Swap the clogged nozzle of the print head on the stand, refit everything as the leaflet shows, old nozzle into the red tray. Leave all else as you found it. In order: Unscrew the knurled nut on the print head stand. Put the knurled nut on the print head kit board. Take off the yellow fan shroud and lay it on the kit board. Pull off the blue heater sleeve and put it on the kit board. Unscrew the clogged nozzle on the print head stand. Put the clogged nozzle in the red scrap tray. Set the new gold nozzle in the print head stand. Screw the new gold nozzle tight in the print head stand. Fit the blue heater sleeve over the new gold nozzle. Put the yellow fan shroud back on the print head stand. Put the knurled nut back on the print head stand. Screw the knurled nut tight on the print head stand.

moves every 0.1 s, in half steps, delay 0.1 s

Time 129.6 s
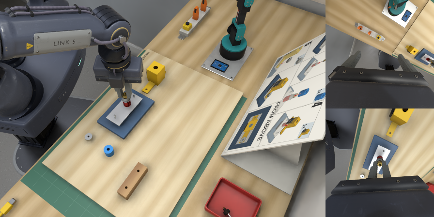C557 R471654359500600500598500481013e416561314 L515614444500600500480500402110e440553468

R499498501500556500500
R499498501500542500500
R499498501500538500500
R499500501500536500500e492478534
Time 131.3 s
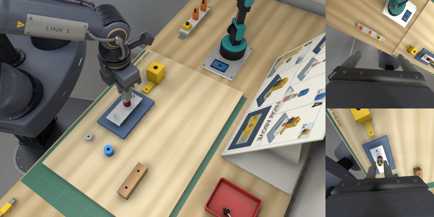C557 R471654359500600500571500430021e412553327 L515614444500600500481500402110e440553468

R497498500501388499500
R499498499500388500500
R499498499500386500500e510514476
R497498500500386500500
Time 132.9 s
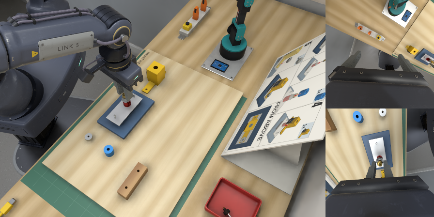C557 R471654359499600500418500557021e418566309 L515614444500600500480500402110e440553468

R499500499500388500500
R500498500500388500500e514532474
R499498501501386499500
R499500501501388499500
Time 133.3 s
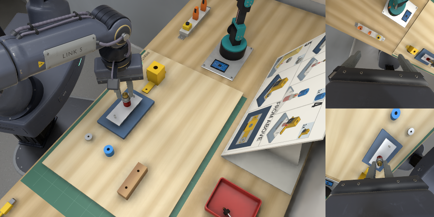C557 R471654359499600500402499479021e421572304 L515614444500600500481500402110e440553468

R497500500499388499500e514536477
R497498500499386499500
R499498499500386500500
R500500500500386500500e518540479
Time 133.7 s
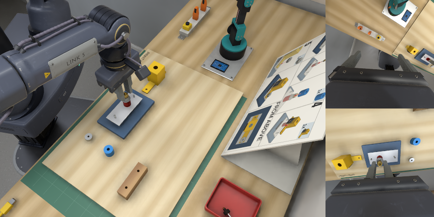C557 R471654359501600500450500413021e423579299 L515614444500600500481500402110e440554468

R499500501500388500500
R497500500500388500500
R497500500500388500500e515542484
R499500501500414500500
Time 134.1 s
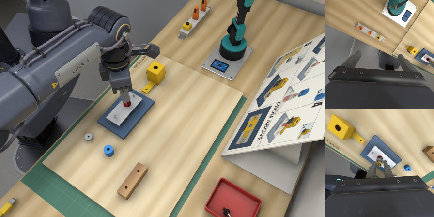C557 R471654359500600500530500405021e426586295 L515614444500600500480500402110e440553468

R499498501500448500500
R499498501500468500500
R497498500500472500500
R497498500500474500500
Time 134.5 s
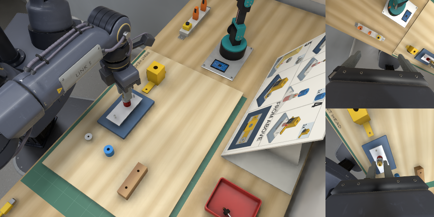C557 R471654359500600500564500423021e428591293 L515614444500600500481500402110e440553468

R499500501500474500500e507518496
R499500501500476500500e517540491
R497500503500474500500e537590488
R497498500500476500500e552638492
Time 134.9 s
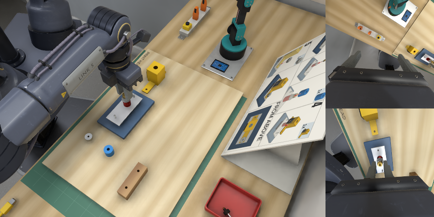C557 R471654359500600500577500437021e429596292 L515614444500600500480500402110e440553468

Re538610498
hold
R499500501499500499500
hold
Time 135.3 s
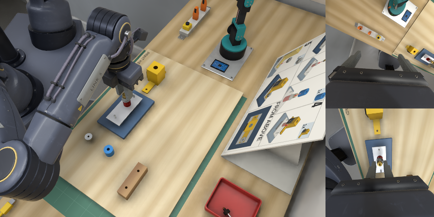C557 R471654359500600501582500443021e436615291 L515614444500600500480500402110e440553468

hold
R497498500500500500479
hold
R499500499
R500500500
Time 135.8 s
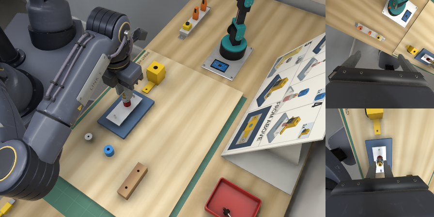C557 R471654359501600500583500444015e436615291 L515614444500600500481500402110e440553468

hold
hold
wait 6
R499500501500510500500
R499500501500550500500e487460499
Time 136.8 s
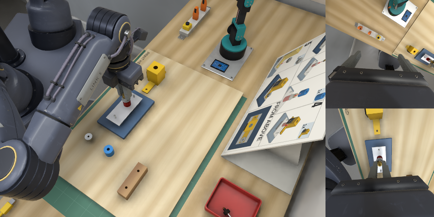C557 R471654359500600500582500443013e436615291 L515614444500600500480500402110e440553468

R499500501500590500500
R499500501500610500500e484458499
R500500500500614500500
R500500500500610500500e490472502
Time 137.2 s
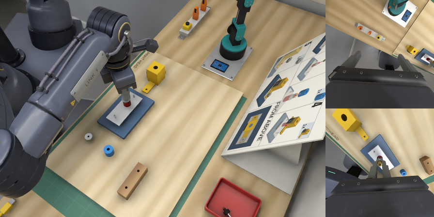C557 R471654359500600500540500408013e433606291 L515614444500600500481500402110e440553468

R500500500500614500500
R500500500500612500500e489466506
R499500501499612499500
R499500501499610499500e489468506
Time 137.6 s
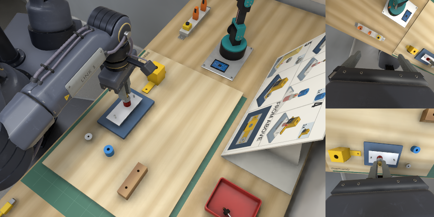C557 R471654359500600500451500413013e431599292 L515614444500600500481500402110e440553468

R499500501500612500500
R499500501500614500500e489464511
R499500501500614500500
R499500501500614500500e487466513
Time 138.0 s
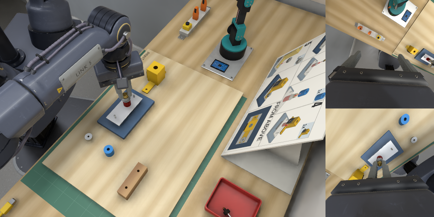C557 R471654359500600500402500478013e428591294 L515614444500600500480500402110e440553468

R499500501500610500500
R499500501500614500500e489466514
R500500500500614500500
R500500500500612500500e488466519
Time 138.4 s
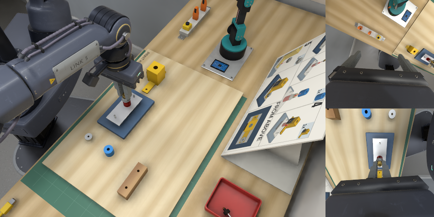C557 R471654359500600500417500556013e425583297 L515614444500600500480500402110e440553468

R500500500500614500500
R500500500500612500500e489468520
R500500500500612500500
R500500500500612500500e488470521
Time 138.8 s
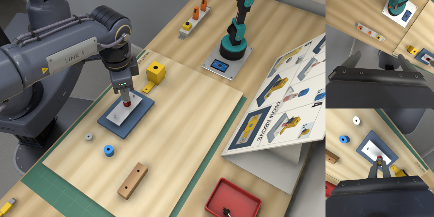C557 R471654359499600500486500599013e422575301 L515614444500600500480500402110e440553468

R500500500500612500500
R499500501500612500500e489474523
R499500501499614499500
R499500501499612499500e492476523
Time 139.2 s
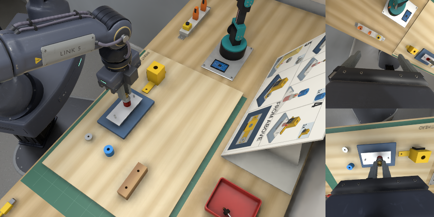C557 R471654359499600501564500577013e419569306 L515614444500600500480500402110e440553468

R499500501500610500500
R499500501500614500500
R499500501500616500500e493480524
R500500500499616499500
